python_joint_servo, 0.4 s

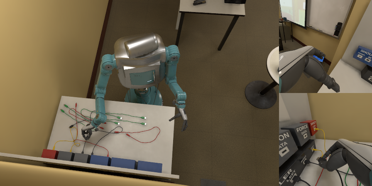R joints 19 25 0 100 -25 -90 119, 509 -506 130, 65 -24 -72, -35 -94 0, 3, tips 17 33 124, 16 59 125, 6 45 63. L joints 11 -1 4 123 10 -69 57, 530 197 192, 53 -62 -58, -76 -64 0, 96, tips 15 12 123, 21 -106 124, 4 -106 125. Torso joints 381. Base. Camera 881 -65 1781, -38 1 -92, 14 99 -4
right.servo_j([0.326, 0.428, 0.001, 1.749, -0.439, -1.573, 2.075])
right.gripper.move(0.003)
right.move_thumb(0.017, 0.033, 0.124)
right.move_index(0.016, 0.059, 0.125)
right.move_middle(0.006, 0.045, 0.063)
left.servo_j([0.195, -0.015, 0.071, 2.155, 0.172, -1.198, 0.994])
left.gripper.move(0.096)
left.move_thumb(0.015, 0.012, 0.123)
left.move_index(0.021, -0.106, 0.124)
left.move_middle(0.004, -0.106, 0.125)
torso.move(0.381)
base.move(0.000, 0.000, 0.000)

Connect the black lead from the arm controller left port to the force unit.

right.servo_j([0.367, 0.551, 0.117, 1.670, -0.273, -1.472, 1.941])
right.gripper.move(0.000)
right.move_thumb(0.018, 0.048, 0.119)
right.move_index(0.019, 0.042, 0.118)
left.servo_j([0.196, -0.015, 0.072, 2.155, 0.172, -1.200, 0.994])
